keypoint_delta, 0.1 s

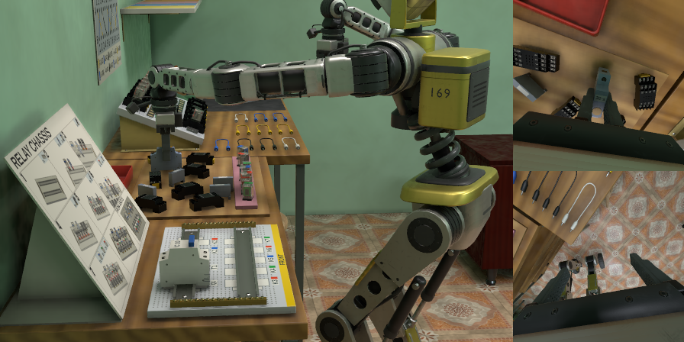R 221 311 2020, 0 100 0, 57 0 82, 110. L -242 464 1747, 0 100 -1, -15 1 99, 18. Base. Camera 515, 0 28 96, 100 1 0

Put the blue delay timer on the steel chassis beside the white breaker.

L501482498502500483496500517 B500500500
